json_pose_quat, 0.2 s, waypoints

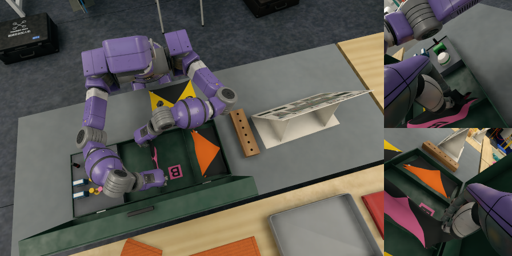R 616 -50 152, 0 -4 -100, -1 100 -4, 0, tips 16 44 122, 22 56 125, 4 54 123, -13 52 122. L 432 -55 143, 0 3 -100, 0 100 3, 0, tips 13 -38 124, 17 -52 126, 4 -49 125, -12 -47 121. Base. Camera 783 73 1022, -37 8 -93, 27 96 -2
{"right": {"position": [0.616, -0.050, 0.152], "rotation": [0.000, 0.004, -1.000, 0.019], "gripper": 0.000, "thumb": [0.016, 0.044, 0.122], "index": [0.022, 0.056, 0.125], "middle": [0.004, 0.054, 0.123], "ring": [-0.013, 0.052, 0.122]}, "left": {"position": [0.432, -0.055, 0.143], "rotation": [0.002, 0.002, -1.000, -0.015], "gripper": 0.000, "thumb": [0.013, -0.038, 0.124], "index": [0.017, -0.052, 0.126], "middle": [0.004, -0.049, 0.125], "ring": [-0.012, -0.047, 0.121]}, "base": [0.000, 0.000, 0.000]}

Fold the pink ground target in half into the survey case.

{"right": {"position": [0.616, -0.026, 0.133], "rotation": [0.002, 0.004, -1.000, 0.025], "thumb": [0.017, 0.059, 0.116], "index": [0.020, 0.045, 0.121], "middle": [0.004, 0.052, 0.123]}, "left": {"position": [0.432, -0.035, 0.125], "rotation": [0.002, 0.002, -1.000, -0.020], "thumb": [0.018, -0.058, 0.116], "index": [0.019, -0.037, 0.120], "middle": [0.005, -0.043, 0.122], "ring": [-0.012, -0.048, 0.121]}}
